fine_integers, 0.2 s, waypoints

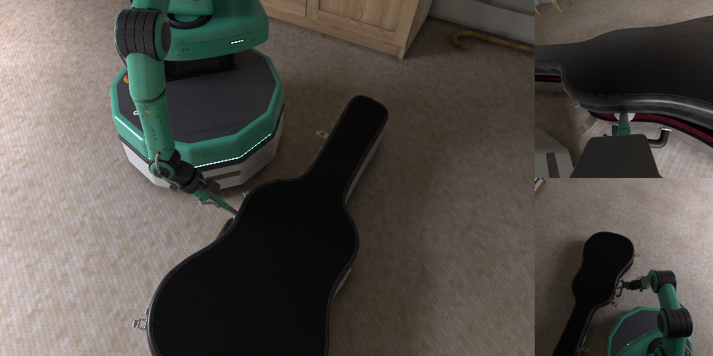R 470 28 148, 30 60 -74, 84 -53 -9, 40. Camera 1090 -82 1153, -58 17 -80, 28 96 0
46957,2804,14802,-22946,-12105,-8122,4000

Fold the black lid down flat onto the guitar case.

46802,2560,13926,-23002,-12092,-8110,4000
